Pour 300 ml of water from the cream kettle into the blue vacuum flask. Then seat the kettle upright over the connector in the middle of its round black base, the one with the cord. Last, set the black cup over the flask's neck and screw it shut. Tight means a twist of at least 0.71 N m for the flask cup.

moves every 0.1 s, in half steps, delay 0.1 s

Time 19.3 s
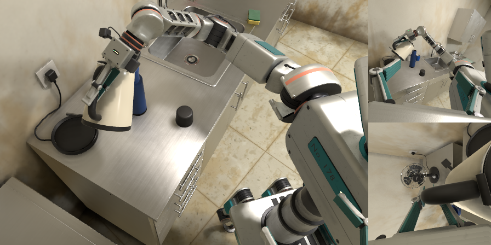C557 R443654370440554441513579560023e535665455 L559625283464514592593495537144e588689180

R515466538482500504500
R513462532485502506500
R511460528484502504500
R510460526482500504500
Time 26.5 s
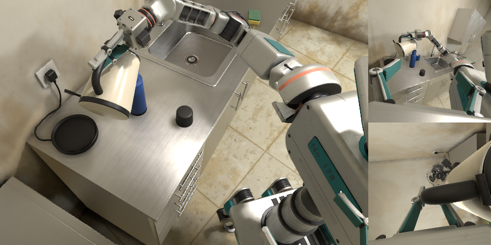C557 R447640386436523426505597526023e552670469 L559625283464514592593495537144e588689180

hold
hold
R504494499
hold
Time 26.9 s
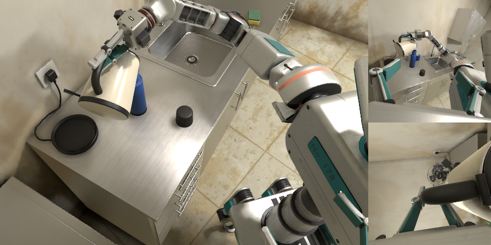C557 R447640386436522426504597525023e552670469 L559625283464514592593495537144e588689180

hold
hold
hold
hold
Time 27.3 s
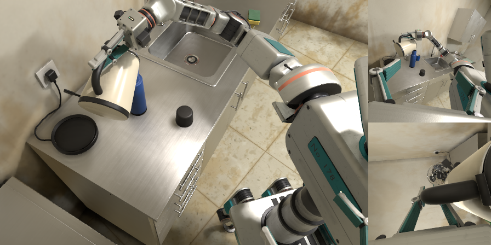C557 R447640386436522426504597525023e552670469 L559625283464514592593495537144e588689180

hold
R505492503
R505490505498500500500
R506488507496500501500
